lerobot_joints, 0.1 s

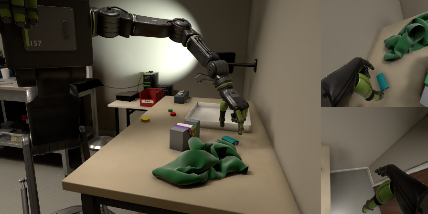R joints 88 23 -58 99 -124 107 -119, 521 -70 384, 0 0 -100, 100 0 0, 96, tips 15 -12 123, 21 106 124, 4 106 125, -13 107 122, -28 104 102. L joints 63 85 -94 88 85 -23 5, 440 526 58, 0 0 -100, -100 1 0, 48, tips 15 -4 124, 15 -90 125, 6 -43 75, -10 -40 66, -21 -39 60. Torso joints 469. Base. Camera 1008 -81 346, -84 47 -26, 49 87 0
{"right_j1.pos": 88.1, "right_j2.pos": 22.8, "right_j3.pos": -57.9, "right_j4.pos": 99.4, "right_j5.pos": -124.2, "right_j6.pos": 107.4, "right_j7.pos": -119.1, "right_grip.pos": 100, "right_thumb_x.pos": 14.9, "right_thumb_y.pos": -11.9, "right_thumb_z.pos": 123.1, "right_index_x.pos": 21.1, "right_index_y.pos": 105.6, "right_index_z.pos": 124.2, "right_middle_x.pos": 3.9, "right_middle_y.pos": 106.2, "right_middle_z.pos": 125.3, "right_ring_x.pos": -12.6, "right_ring_y.pos": 106.7, "right_ring_z.pos": 121.6, "right_little_x.pos": -28.2, "right_little_y.pos": 104.4, "right_little_z.pos": 102.2, "left_j1.pos": 63.4, "left_j2.pos": 85.2, "left_j3.pos": -94.0, "left_j4.pos": 87.8, "left_j5.pos": 84.6, "left_j6.pos": -22.5, "left_j7.pos": 5.5, "left_grip.pos": 50, "left_thumb_x.pos": 14.5, "left_thumb_y.pos": -3.8, "left_thumb_z.pos": 124.1, "left_index_x.pos": 14.5, "left_index_y.pos": -90.2, "left_index_z.pos": 125.4, "left_middle_x.pos": 6.2, "left_middle_y.pos": -43.2, "left_middle_z.pos": 74.6, "left_ring_x.pos": -10.3, "left_ring_y.pos": -40.0, "left_ring_z.pos": 65.7, "left_little_x.pos": -21.4, "left_little_y.pos": -38.8, "left_little_z.pos": 59.5, "t1.pos": 468.8, "forward.pos": 0.0, "left.pos": 0.0, "turn_left.pos": 0.0}

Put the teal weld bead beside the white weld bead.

{"right_j1.pos": 88.1, "right_j2.pos": 22.8, "right_j3.pos": -57.9, "right_j4.pos": 99.4, "right_j5.pos": -124.2, "right_j6.pos": 107.4, "right_j7.pos": -119.1, "right_grip.pos": 100, "right_thumb_x.pos": 14.9, "right_thumb_y.pos": -11.9, "right_thumb_z.pos": 123.1, "right_index_x.pos": 21.1, "right_index_y.pos": 105.6, "right_index_z.pos": 124.3, "right_middle_x.pos": 3.9, "right_middle_y.pos": 106.2, "right_middle_z.pos": 125.3, "right_ring_x.pos": -12.6, "right_ring_y.pos": 106.7, "right_ring_z.pos": 121.6, "right_little_x.pos": -28.2, "right_little_y.pos": 104.3, "right_little_z.pos": 102.2, "left_j1.pos": 61.8, "left_j2.pos": 83.5, "left_j3.pos": -94.7, "left_j4.pos": 85.6, "left_j5.pos": 85.5, "left_j6.pos": -20.3, "left_j7.pos": 4.5, "left_grip.pos": 50, "left_thumb_x.pos": 14.6, "left_thumb_y.pos": -3.6, "left_thumb_z.pos": 124.2, "left_index_x.pos": 14.6, "left_index_y.pos": -90.4, "left_index_z.pos": 125.4, "left_middle_x.pos": 6.2, "left_middle_y.pos": -43.2, "left_middle_z.pos": 74.7, "left_ring_x.pos": -10.5, "left_ring_y.pos": -40.2, "left_ring_z.pos": 65.2, "left_little_x.pos": -20.7, "left_little_y.pos": -38.9, "left_little_z.pos": 58.9, "t1.pos": 468.8, "forward.pos": 0.0, "left.pos": 0.0, "turn_left.pos": 0.0}
